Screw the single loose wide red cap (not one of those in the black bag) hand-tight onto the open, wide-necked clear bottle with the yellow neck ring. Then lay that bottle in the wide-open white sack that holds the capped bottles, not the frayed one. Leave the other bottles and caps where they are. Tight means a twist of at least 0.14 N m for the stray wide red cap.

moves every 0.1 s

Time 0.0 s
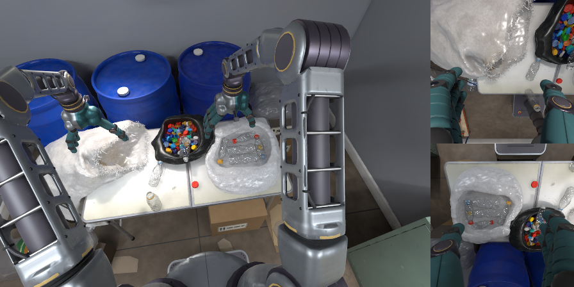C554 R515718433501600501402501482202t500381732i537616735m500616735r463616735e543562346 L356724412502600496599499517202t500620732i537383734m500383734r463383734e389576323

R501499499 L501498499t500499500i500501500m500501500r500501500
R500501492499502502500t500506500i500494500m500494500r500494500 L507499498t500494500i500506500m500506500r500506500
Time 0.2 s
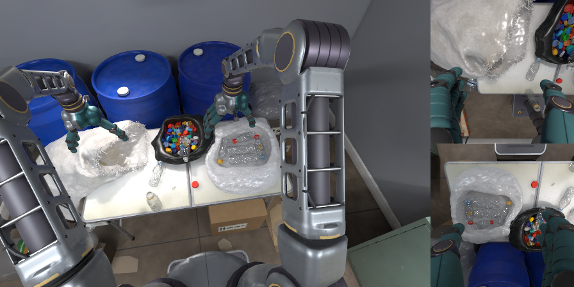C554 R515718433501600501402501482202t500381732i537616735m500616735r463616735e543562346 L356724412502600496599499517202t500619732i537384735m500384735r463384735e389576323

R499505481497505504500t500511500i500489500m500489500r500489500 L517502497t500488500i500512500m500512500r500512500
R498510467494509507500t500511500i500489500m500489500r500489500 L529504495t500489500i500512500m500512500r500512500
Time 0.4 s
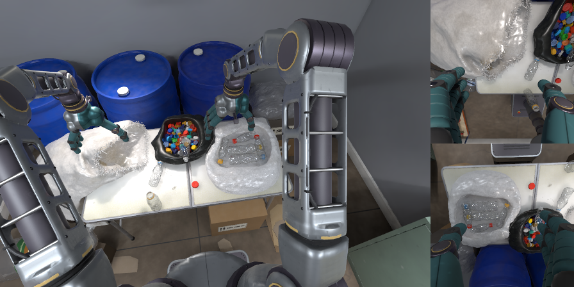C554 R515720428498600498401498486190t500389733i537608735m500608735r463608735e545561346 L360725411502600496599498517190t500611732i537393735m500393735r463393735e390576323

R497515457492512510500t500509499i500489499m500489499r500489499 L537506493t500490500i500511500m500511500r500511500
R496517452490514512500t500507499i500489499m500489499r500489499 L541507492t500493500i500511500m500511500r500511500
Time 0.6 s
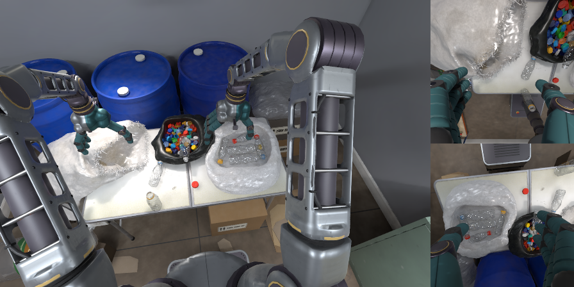C554 R513724419491599493401491496179t500394732i537601735m500601735r463601735e548561346 L367727410502600497599499517178t500606732i537399735m500399735r463399735e392573323

R497517450490514513500t500506500i500489500m500489500r500489500 L542508492t500494500i500511500m500511500r500511500
R495517449490514513500t500507500i500488500m500488500r500488500 L542507492t500494500i500511500m500511500r500511500
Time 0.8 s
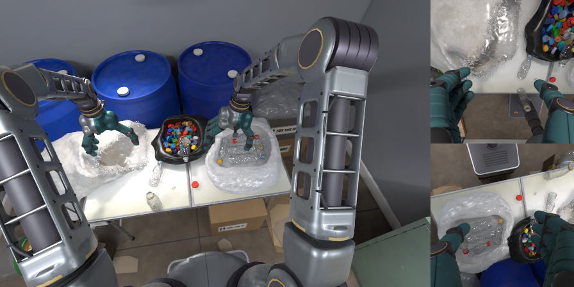C554 R512727409482598488402483506168t500398732i537594734m500594734r463594734e554561345 L375729409501600497599499517168t500602733i537406735m500406735r463406735e396571324

R496518449490514513500t500508500i500487500m500487500r500487500 L541507492t500493500i500511500m500511500r500511500
R495517449489514513500t500508500i500488500m500488500r500488500 L541508492t500492499i500511500m500511500r500511500
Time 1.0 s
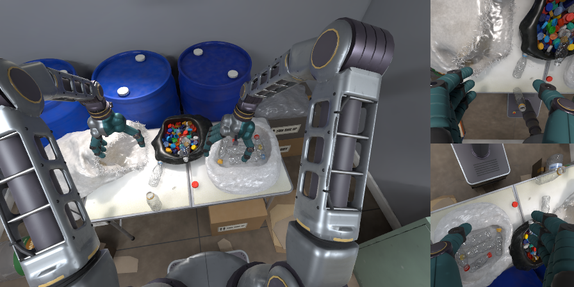C554 R510731399473595485405476517155t500402732i537586734m500586734r463586734e561561345 L383730408501600497599499517157t500598733i537413735m500413735r463413735e399569325

R496518450489514513500t500509499i500488500m500488500r500488500e536516505 L541509491t500491499i500511500m500511500r500511500
R496518451489514513500t500509499i500487500m500487500r500487500 L542510492t500491499i500512500m500512500r500512500
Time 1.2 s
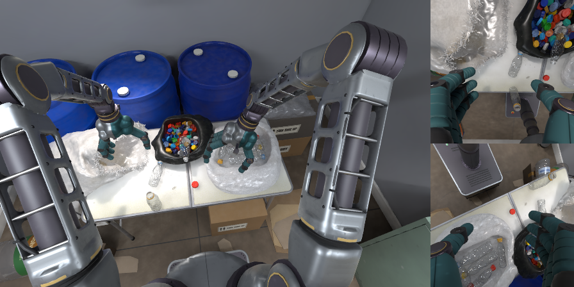C554 R509735389464591481409470528143t500407732i537579734m500579734r463579734e567563345 L391733406501600497599499517145t500593732i537420735m500420735r463420735e403568326

R496518452490514513500t500510500i500489500m500489500r500489500 L542509493t500491500i500512500m500512500r500512500
R495517453490514513500t500510500i500495500m500495500r500495500 L542509492t500490500i500512500m500512500r500512500e516502508
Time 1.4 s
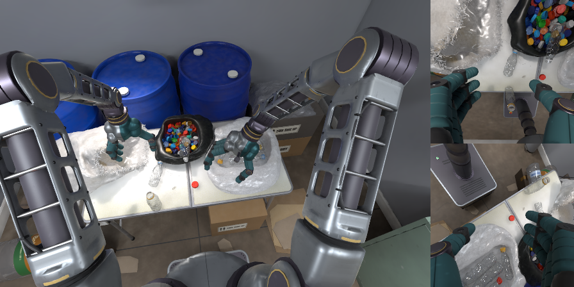C554 R507739379455587480415465539131t500413732i537572734m500572734r463572734e575566345 L400735405501600497599499517133t500588732i537427735m500427735r463427735e407567327

R494517455490514513500t500511500i500497500m500497500r500497500 L541508492t500489500i500512500m500512500r500512500
R493517459490514513500t500512500 L541508492t500489500i500512500m500512500r500512500
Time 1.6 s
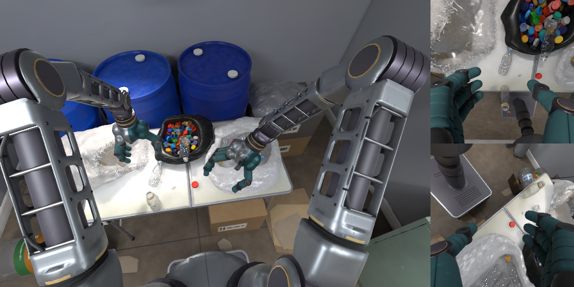C554 R505742371447582479422462550124t500419732i537571734m500571734r463571734e583571345 L408737404501600497599499517119t500582732i537434735m500434735r463434735e410566328

R493517461490514513500t500501500 L541508493t500489500i500512500m500512500r500512500
R493516464490514513500t500507500i500495500m500495500r500495500 L542509493t500489500i500512500m500512500r500512500
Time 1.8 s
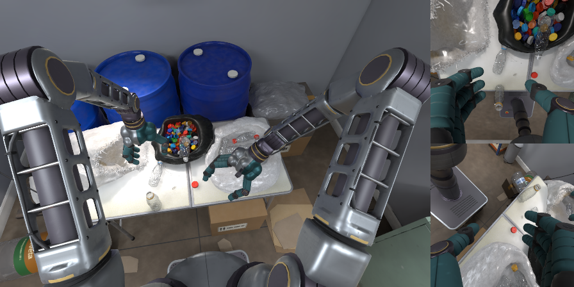C554 R503746363438576479430460559120t500421732i537570734m500570734r463570734e592577345 L416739403501600497599499517106t500576732i537441735m500441735r463441735e415566329

R492516466490514513500t500502500i500499500m500499500r500499500 L541509492t500489500i500512500m500512500r500512500
R489516467490514514500t500505500 L541509492t500488500i500512500m500512500r500512500
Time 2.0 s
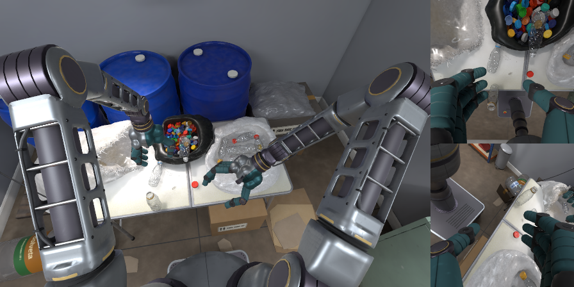C554 R501749357431569480440459568116t500424732i537568734m500568734r463568734e601585345 L424741401501600496599499517093t500569732i537448735m500448735r463448735e420566331

R487517467490515513500t500504500i500499500m500499500r500499500 L540508492t500488500i500505500m500505500r500505500
R485519470491515513500t500503500i500501500m500501500r500501500e551565489 L541508492t500488500i500505500m500505500r500505500
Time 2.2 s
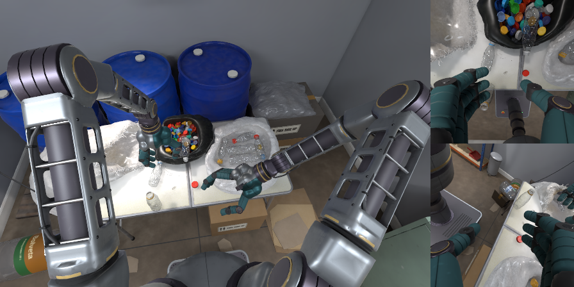C554 R498752351423562483450460577114t500426732i537568734m500568734r463568734e611596343 L432743400501600496599499517082t500562732i537453735m500453735r463453735e425566332

R484518473491515513500e548569485 L541509491t500488500i500503500m500503500r500503500
R483518478491515513500 L540509492t500488500
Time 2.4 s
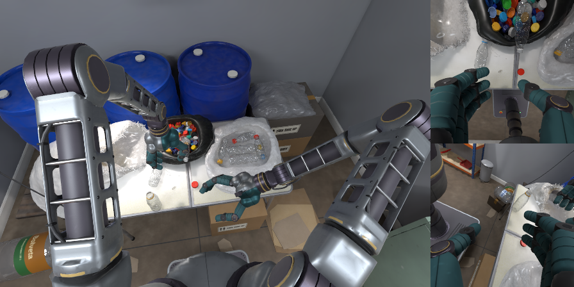C554 R494756346417554487461461584114t500427732i537569734m500569734r463569734e620609341 L441745398501600497599499517073t500556732i537455735m500455735r463455735e430566334

R482518482491515512500i500501500m500501500r500501500 L540509491t500499500e522507508
R481518487491515512500 L539509492t500493499i500505499m500505499r500505499e522507508
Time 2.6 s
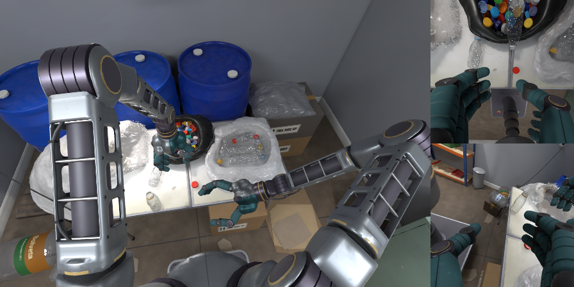C554 R490760343412547492473464589114t500427732i537569734m500569734r463569734e628623337 L449748397501600496599500517070t500553732i537455735m500455735r463455735e435567335

R481517492491516512500 L539510493t500497500i500501500m500501500r500501500e524508508
R481516495491516512500 L538513493t500495500e526511509
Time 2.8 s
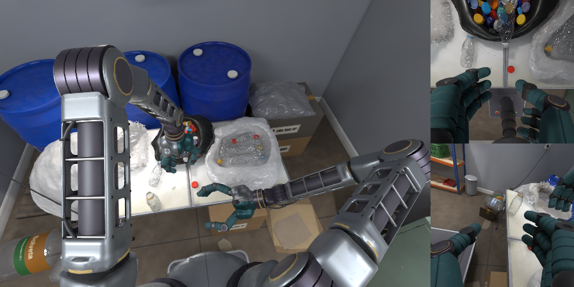C554 R486763342408539498485469594114t500427732i537569734m500569734r463569734e634637332 L457750396501600496599499517064t500550732i537457734m500457734r463457734e441568336

R481516495491516511500 L537517492t500498500i500499500m500499500r500499500e525514510
R482515496491515511500 L532523493t500491498i500504499m500504499r500504499e523519512
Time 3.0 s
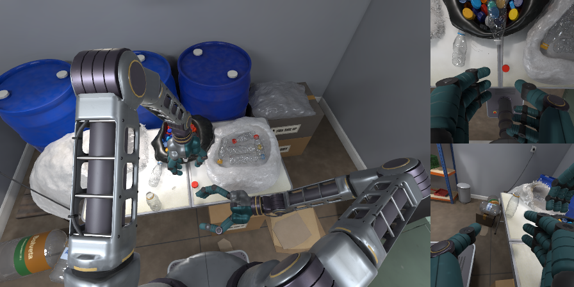C554 R482766341405532505496475597114t500427732i537569734m500569734r463569734e638652326 L464754395501600496599500517064t500549732i537457735m500457735r463457735e446570338

R482514497491515511500 L525529495t500498500i500499500m500499500r500499500
R478516499492515511500 L516535496
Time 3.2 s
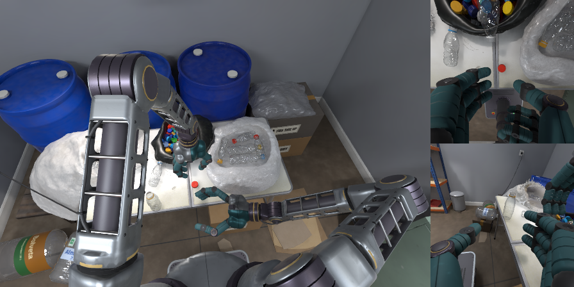C554 R478768341404525512507481598114t500427732i537569734m500569734r463569734e640664319 L469761394501600496599500517059t500545731i537458734m500458734r463458734e451574340

R472519500492514510500 L508538498
R467522504493513508500 L502538498
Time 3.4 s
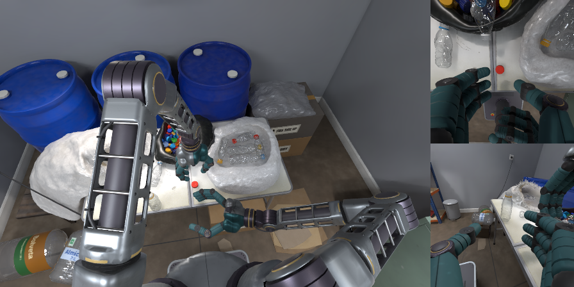C554 R472772342404519519517488598114t500427732i537569734m500569734r463569734e640679311 L470769394501600495599500517062t500546732i537456734m500456734r463456734e454580344

R465522509494511507500 L499533499
R469520511495509505500 L498527499
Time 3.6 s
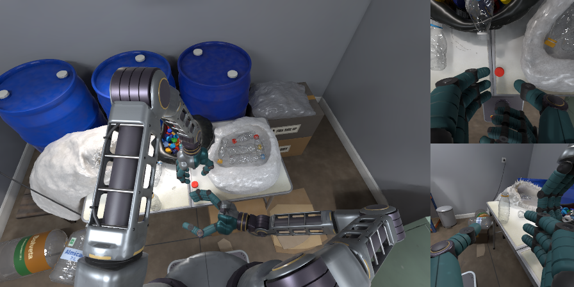C554 R465777345404514524524493597114t500427732i537569734m500569734r463569734e636692305 L470776394501600495599500517062t500546732i537456735m500456735r463456735e455586347

R474517510496508504500 L499521499
R483510507497506502500 L499513500
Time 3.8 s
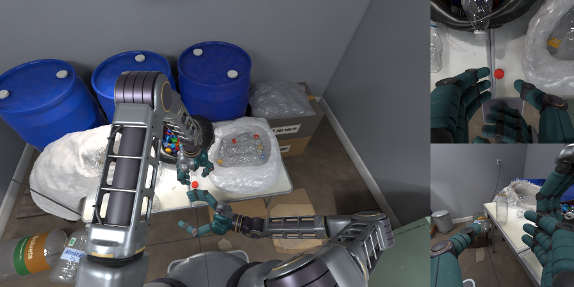C554 R461780347405512528528496596114t500427732i537569734m500569734r463569734e632701302 L470780394502600496599499517062t500546732i537456735m500456735r463456735e456590348

R492504502
R499500501 L499499499
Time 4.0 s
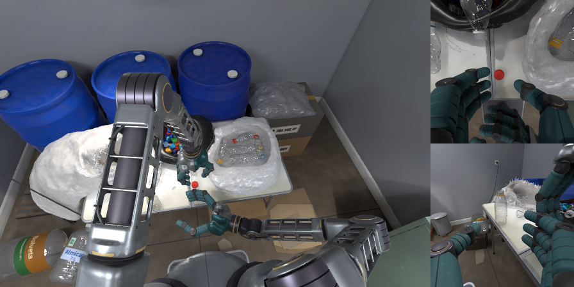C554 R460781347405512529529497596114t500427732i537569734m500569734r463569734e631705300 L470781394502600496599499517062t500546732i537456735m500456735r463456735e456591349

hold
hold
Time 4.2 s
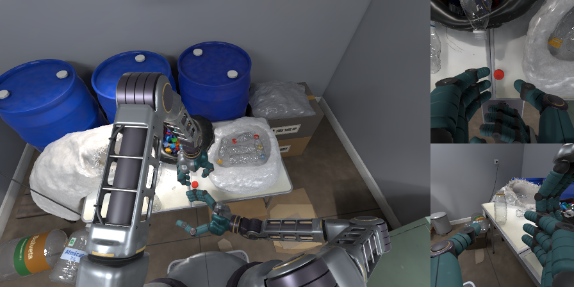C554 R460781347405513530530497595114t500427732i537569734m500569734r463569734e631705299 L470781394502600496599499517062t500546732i537456735m500456735r463456735e456591349

hold
hold
R499498498 L499497499
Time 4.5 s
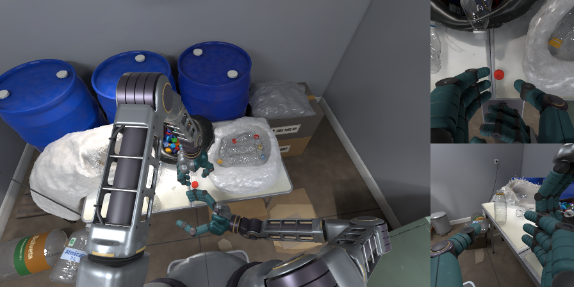C554 R460781347405513530530497595114t500427732i537569734m500569734r463569734e631705299 L470781394502600496599499517062t500546732i537456735m500456735r463456735e456591349

L498496498
hold
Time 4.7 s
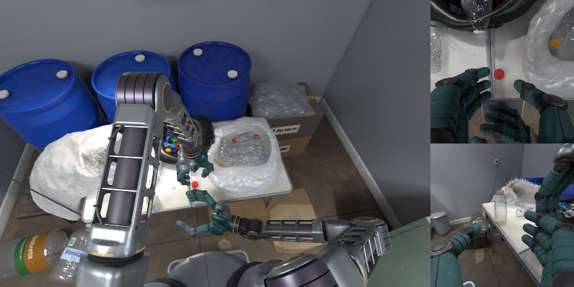C554 R460781347405513530530497595114t500427732i537569734m500569734r463569734e631705299 L470780393502600496599499517062t500546732i537456735m500456735r463456735e456591349

R499498499
Re499498505
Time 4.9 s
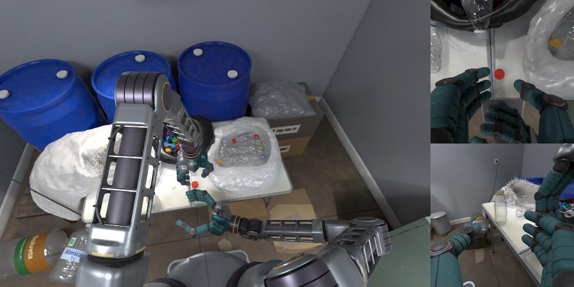C554 R460781347405513530530497595114t500427732i537569734m500569734r463569734e631705299 L470780394502600496599499517062t500546732i537456735m500456735r463456735e456591349

hold
L499500499
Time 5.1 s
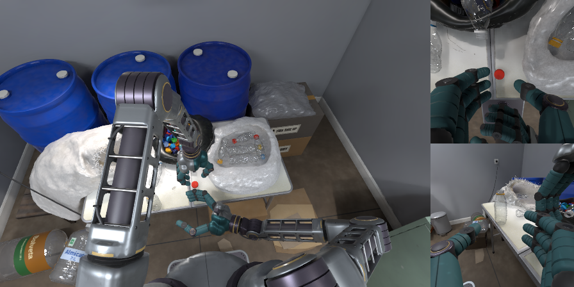C554 R460781347405513530530497595114t500427732i537569734m500569734r463569734e631705299 L470780393502600496599499517062t500546732i537456735m500456735r463456735e456591349

L498508497
L496518496
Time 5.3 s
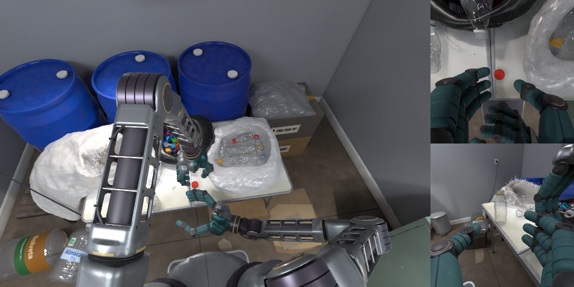C554 R460781347405513530530497595114t500427732i537569734m500569734r463569734e631705300 L470783393502600496599499517062t500546732i537456735m500456735r463456735e456592349

L494529494
L493535494e497532511
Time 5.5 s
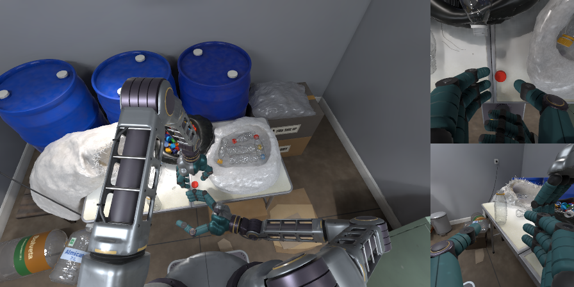C554 R460781347405513530530497595114t500427732i537569734m500569734r463569734e631705299 L468789392501600496599499517062t500546732i537456735m500456735r463456735e456596351

L495533495e498531510
L497527497e501527508
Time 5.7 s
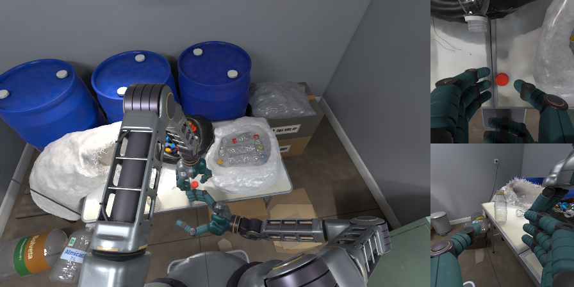C554 R460780347405513530530497595114t500427732i537569734m500569734r463569734e631705299 L468796391502600495599499517062t500546732i537456735m500456735r463456735e455603353

L500518498e502518505
L500511499
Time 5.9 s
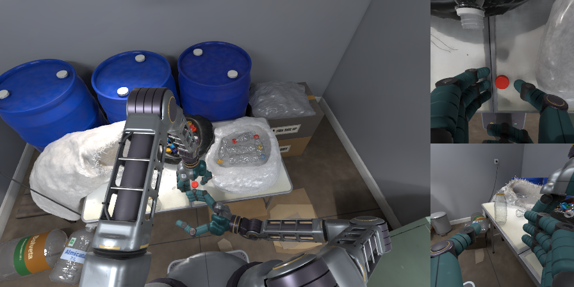C554 R460780347405513530530497595114t500427732i537569734m500569734r463569734e631704299 L468800391502600496599499517062t500546732i537456734m500456734r463456735e455607354

L499504499
hold
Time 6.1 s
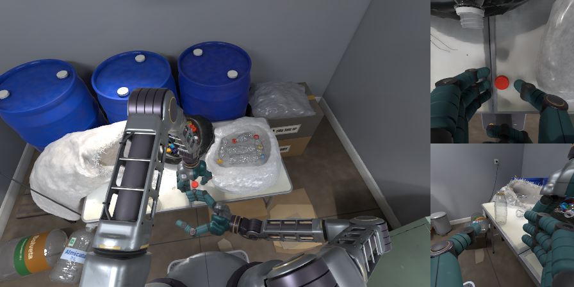C554 R460780347405513530530497595114t500427732i537569734m500569734r463569734e631704300 L468800392501600496599499517062t500546732i537456734m500456734r463456734e456607354

hold
Lt500498500i500502500m500502500r500502500
Lt500492500i500508500m500508500r500508500
Lt500489500i500511500m500512500r500512500
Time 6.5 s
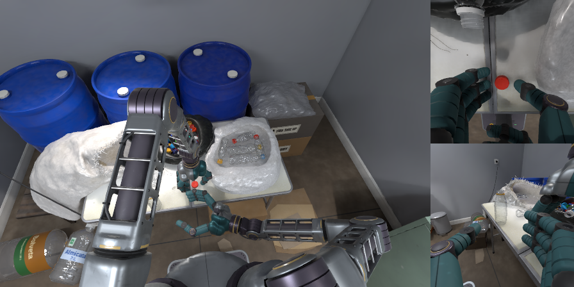C554 R460780347405513530530497595114t500427732i537569734m500569734r463569734e631705300 L468800392502600496599499517059t500546732i537458734m500458734r463458734e456607354

Lt500488500i500511500m500511500r500512500
Lt500493500i500504500m500504500r500504500
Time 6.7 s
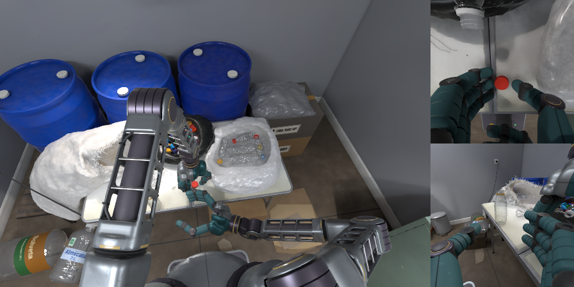C554 R460780347405513530530497595114t500427732i537569734m500569734r463569734e631705300 L468800392502600497599499517045t500539732i537466734m500466734r463466734e455607354

Lt500495499i500502500m500502500r500502500
hold
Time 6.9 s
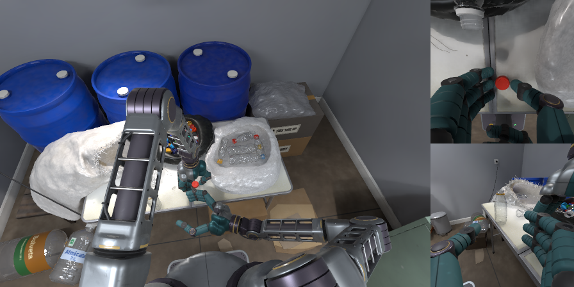C554 R460780347405513530530497595114t500427732i537569734m500569734r463569734e631705300 L468800392502600497599498517042t500537732i537467734m500467734r463467735e455607354

L499498498
L499490498500499501500t500497499
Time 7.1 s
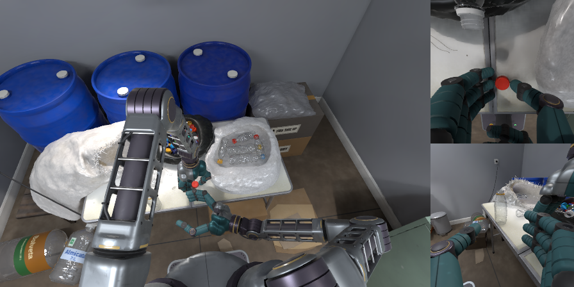C554 R460780347405513530530497595114t500427732i537569734m500569734r463569734e631705300 L468800392502600496599499517040t500536731i537467734m500467734r463467734e455607354

L497470497500496501500t500496499i500503499m500503499r500503499
L495451497500492500500t500495499
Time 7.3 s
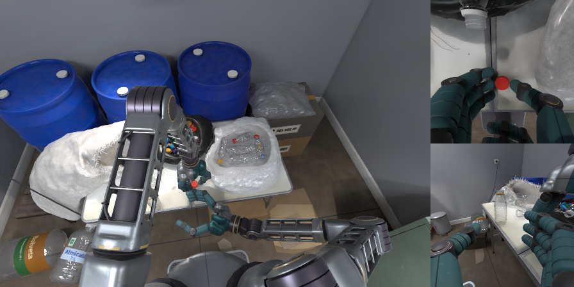C554 R460780347405513530530497595114t500427732i537569734m500569734r463569734e631704299 L467796391502600497598499519040t500535731i537468734m500467734r463468734e456603353

L493441495500487500500t500495499m500504499r500503499
L490442492499483500500t500495499i500502500m500505499
